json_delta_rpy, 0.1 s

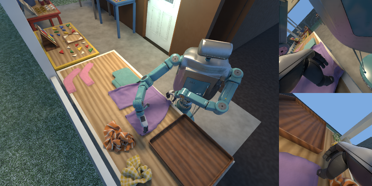R 618 -306 893, 4 4 -100, 76 64 5, 40, tips 15 19 125, 21 74 126, 4 74 125. L 240 -171 891, 0 0 -100, 53 85 0, 39, tips 15 -20 124, 21 -74 126, 4 -74 125. Base. Camera 1135 -189 1970, -60 -20 -77, -36 93 4

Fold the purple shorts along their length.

{}
